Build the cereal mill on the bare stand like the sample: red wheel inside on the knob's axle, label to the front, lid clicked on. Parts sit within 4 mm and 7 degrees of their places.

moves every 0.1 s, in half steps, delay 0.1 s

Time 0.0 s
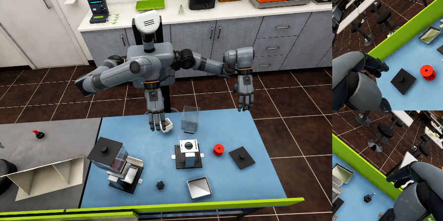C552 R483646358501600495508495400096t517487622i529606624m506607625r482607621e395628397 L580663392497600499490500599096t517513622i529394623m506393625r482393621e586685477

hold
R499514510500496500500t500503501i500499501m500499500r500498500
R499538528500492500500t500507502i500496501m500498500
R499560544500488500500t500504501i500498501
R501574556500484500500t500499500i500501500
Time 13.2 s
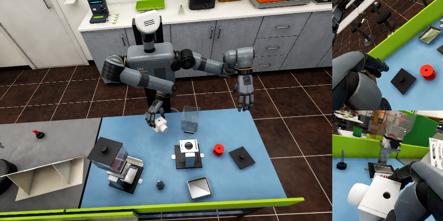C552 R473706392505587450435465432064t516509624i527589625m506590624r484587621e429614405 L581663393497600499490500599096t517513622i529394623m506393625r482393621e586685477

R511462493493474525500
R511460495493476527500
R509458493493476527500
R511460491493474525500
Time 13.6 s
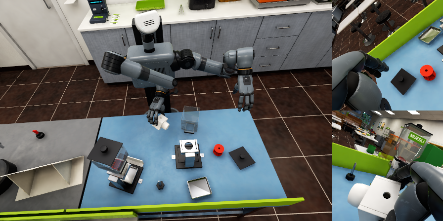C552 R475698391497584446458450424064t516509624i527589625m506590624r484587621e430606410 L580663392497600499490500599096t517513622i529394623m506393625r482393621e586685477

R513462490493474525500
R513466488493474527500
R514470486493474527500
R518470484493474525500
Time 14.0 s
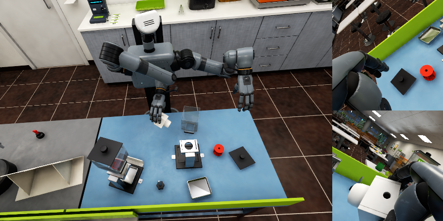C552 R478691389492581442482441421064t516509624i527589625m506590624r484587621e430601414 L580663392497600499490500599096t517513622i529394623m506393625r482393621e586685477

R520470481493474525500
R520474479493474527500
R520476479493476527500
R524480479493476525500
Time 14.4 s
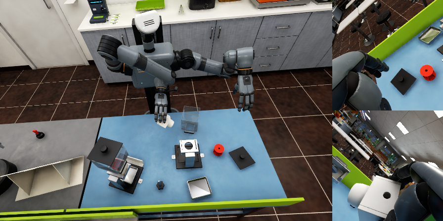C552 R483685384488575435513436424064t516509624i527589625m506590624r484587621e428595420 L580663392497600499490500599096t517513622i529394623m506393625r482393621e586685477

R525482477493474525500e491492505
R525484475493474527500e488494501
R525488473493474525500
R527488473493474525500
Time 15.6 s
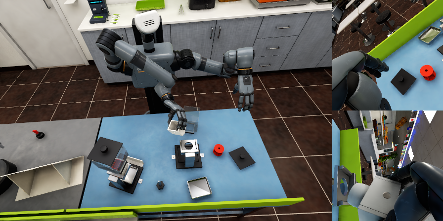C552 R501681367491556418583459462064t516509624i527589625m506590624r484587621e429592424 L580663392497600499490500599096t517513622i529394623m506393625r482393621e586685477

R525502473495474525500
R527500473493474525500
R527498473493474525500
R527498475495474527500
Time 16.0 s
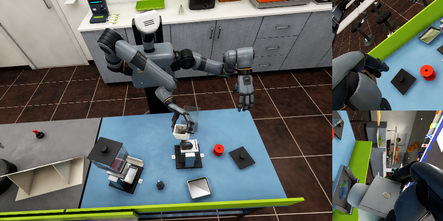C552 R506682360497551414595475482064t516509624i527589625m506590624r484587621e430592425 L580663392497600499490500599096t517513622i529394623m506393625r482393621e586685477

R525500475495474527500
R523504477493474525500
R520508479495476523500
R514514484496484517500
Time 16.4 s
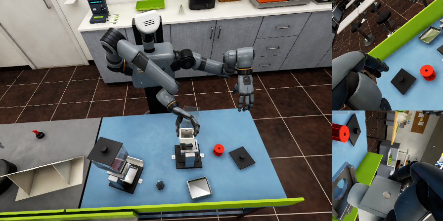C552 R511683355503547412600495501064t516509624i527589625m506590624r484587621e433593425 L580663392497600499490500599096t517513622i529394623m506393625r482393621e586685477

R511516491497492506500
R505520495
R502518496
R500510498502500500500
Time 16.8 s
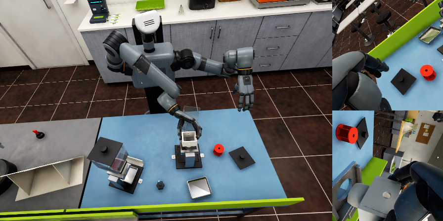C552 R513687354505546411600498505064t516509624i527589625m506590624r484587621e435595423 L580663392497600499490500599096t517513622i529394623m506393625r482393621e586685477

hold
hold
hold
hold
R500506500498498500500
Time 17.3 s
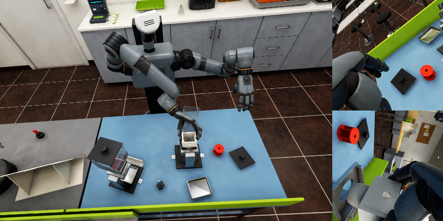C552 R513687353505547412600498505064t516509624i527589625m506590624r484587621e435596423 L580663392497600499490500599096t517513622i529394623m506393625r482393621e586685477

R502510500
R502510500
R502510502
R500510502
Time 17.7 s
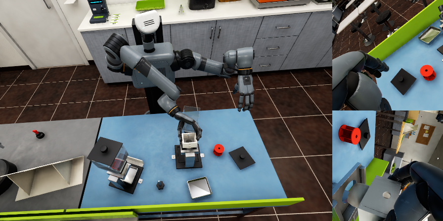C552 R513689353506546411600498505064t516509624i527589625m506590624r484587621e435597421 L580663392497600499490500599096t517513622i529394623m506393625r482393621e586685477

R500510502
R500512502
R498512502
R498510500
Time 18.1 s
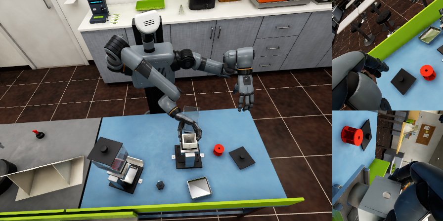C552 R513692354506546411600498505064t516509624i527589625m506590624r484587621e436599420 L580663392497600499490500599096t517513622i529394623m506393625r482393621e586685477

R498510500
R500510500
R500510500
R500508500i500484500m499491500
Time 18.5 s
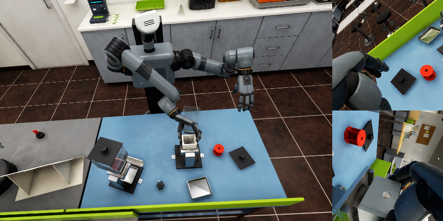C552 R513694354506546411600498506064t516509624i527589625m506590624r484587621e436600419 L580663392497600499490500599096t517513622i529394623m506393625r482393621e586685477

R500508500i500484500m499491500
R500510500i500484500m499491500
R500510500i500484500m499491500
R500510500i500484499m499491499
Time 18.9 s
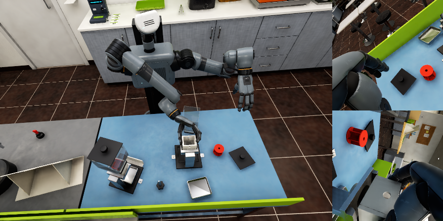C552 R513696353506546411600498505064t516509624i527589625m506590625r484587621e437601417 L580663392497600499490500599096t517513622i529394623m506393625r482393621e586685477

R498510500i500484500m499491499
R498510500i500484500m499491499
R498508500i500484500m499491499
Ri500484500m499491500
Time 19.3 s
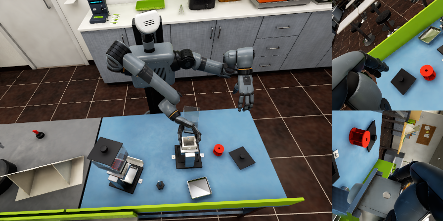C552 R513698353506546411600498506064t516509624i527589625m506590624r484587621e437603416 L580663392497600499490500599096t517513622i529394623m506393625r482393621e586685477

R500506500i500484500m499491500
Ri500484500m499491500
Ri500484500m499491499
Rt504524497i500484500m499491499
Ri500484500m499491499 Lm500507500r500502500
Ri500485500m499491500 Lm500533495r502520501
Ri500485500m499492500 Lm500555474r504551488
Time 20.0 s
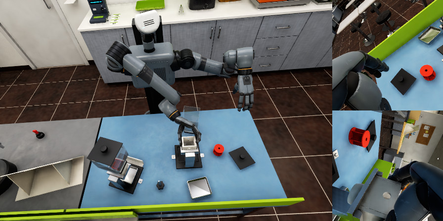C552 R513698353506546411600498505064t516508624i527589625m506590624r484587621e437603416 L580663393497600499490500599096t517513622i529394623m506398625r482395621e586685477

Ri500485500m499492500 Li500501500m500551458r505562459
Ri500485500m498491499 Lm500528461r503543450
Ri500485500m498491499
Ri500485500m498491499 Lm500503492
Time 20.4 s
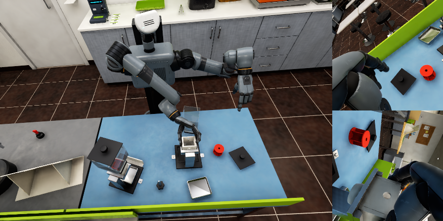C552 R513698353506546411600498506064t516509624i527589625m506590624r484587621e437603416 L580663393497600499490500599071t517513622i529395624m506455582r487460578e586685477

Ri500485500m498491500 Lm500501495r500500494
Rt503519498i500488500m499494499 L500504496t500497501i499508502m500500496r500499495
Rt501506500i500496500m500498500 L500524484499500506500t500492502i499513502e500496520
R500506502t500499500i500501500m500501500r500501500 L503548471500500514500t500489502i499515501e499500526
